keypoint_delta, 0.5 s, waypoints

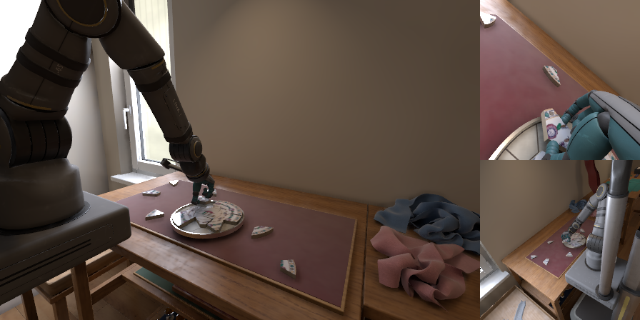R -112 277 641, -14 99 6, 52 3 85, 15, tips 14 20 91, 14 58 92, 5 38 53. Base. Camera 1096, 0 22 98, 100 -1 0

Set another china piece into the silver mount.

R503507495505501510490501483t500506498i501493498m500500500 B500500500
